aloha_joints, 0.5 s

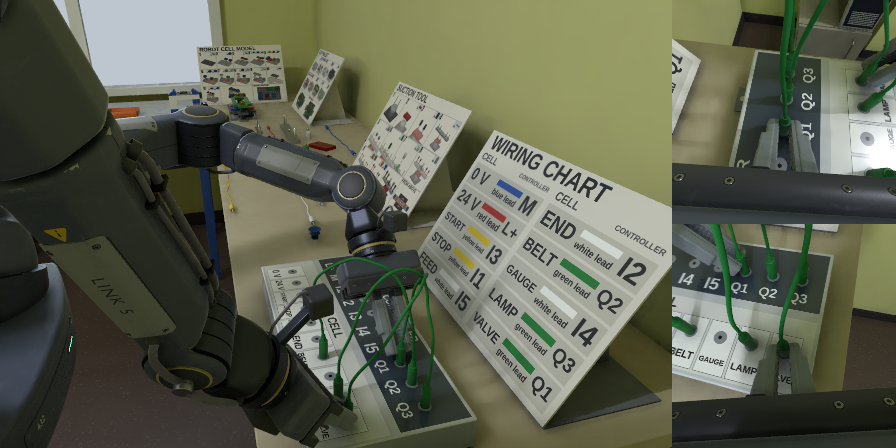R joints 3 40 2 126 11 -25 -37, 495 -147 846, 62 20 -76, 30 -95 0, 11. L joints 21 84 63 67 -50 52 -59, 600 -55 847, 3 -71 -70, -100 -3 -1, 11. Torso joints 506. Base. Camera 386 -538 1267, 23 88 -42, 97 -26 0
[0.359, 1.466, 1.100, 1.168, -0.878, 0.899, -1.023, 0.10, 0.047, 0.693, 0.037, 2.199, 0.185, -0.437, -0.651, 0.10, 0.506, 0.000, 0.000, 0.000]

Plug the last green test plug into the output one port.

[0.361, 1.470, 1.100, 1.166, -0.874, 0.906, -1.031, 0.00, 0.049, 0.701, 0.038, 2.199, 0.182, -0.449, -0.650, 0.00, 0.506, 0.000, 0.000, 0.000]
